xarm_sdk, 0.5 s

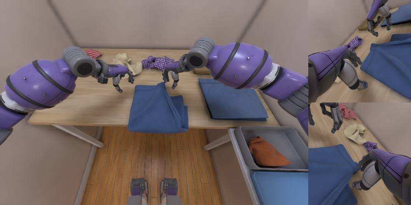R 530 -80 905, -11 0 -99, 85 51 -9, 41, tips 15 19 125, 24 75 125, 6 74 125, -10 40 66. L 508 137 912, -1 -8 -100, -82 57 -4, 56, tips 15 -12 124, 24 -82 125, 6 -82 125, -10 -40 66. Base. Head 0 57. Camera 151 0 1313, 54 0 -84, 0 -100 0
right.set_servo_cartesian([529.8, -79.8, 904.9, -174.7, -3.2, 120.6])
right.set_gripper_position(360)
right.move_thumb(14.7, 18.8, 124.5)
right.move_index(23.6, 74.6, 125.4)
right.move_middle(6.3, 74.2, 125.0)
right.move_ring(-10.0, 40.0, 65.6)
left.set_servo_cartesian([507.6, 136.9, 912.4, -177.7, -3.9, -125.2])
left.set_gripper_position(492)
left.move_thumb(14.9, -11.5, 124.1)
left.move_index(23.5, -82.1, 125.4)
left.move_middle(6.1, -82.0, 125.1)
left.move_ring(-10.1, -40.0, 65.6)
base.move(0.0, 0.0, 0.0)
head.move(0.0, 57.2)

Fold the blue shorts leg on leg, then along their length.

right.set_servo_cartesian([580.3, -48.3, 876.9, -166.5, -4.1, 102.2])
right.set_gripper_position(361)
right.move_thumb(14.9, 18.6, 124.7)
right.move_index(23.6, 75.0, 125.3)
right.move_middle(6.3, 74.6, 125.1)
right.move_ring(-10.1, 40.0, 65.4)
left.set_servo_cartesian([556.1, 122.3, 891.9, -183.8, -5.6, -109.1])
left.set_gripper_position(494)
left.move_thumb(15.0, -11.3, 124.1)
left.move_index(23.5, -82.3, 125.4)
left.move_ring(-10.1, -40.0, 65.4)
